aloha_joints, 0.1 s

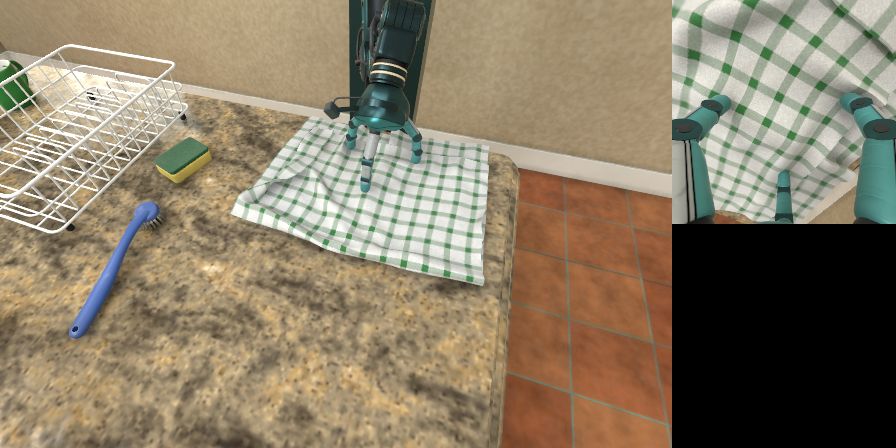R joints -23 15 122 -17 -95 -164, 468 127 18, 8 0 -100, -100 2 -8, 139, tips 0 -76 153, 68 40 152, -68 40 152. Torso joints 675. Camera 988 247 498, -57 -24 -79, -34 94 -4
[-0.406, 0.262, 2.135, -0.296, -1.659, -2.859, 0.94, 0.000, -0.076, 0.153, 0.068, 0.040, 0.152, -0.068, 0.040, 0.152, 0.675]

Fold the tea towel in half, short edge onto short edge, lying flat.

[-0.402, 0.259, 2.128, -0.291, -1.644, -2.857, 1.00, 0.000, -0.079, 0.153, 0.072, 0.042, 0.151, -0.072, 0.042, 0.151, 0.674]
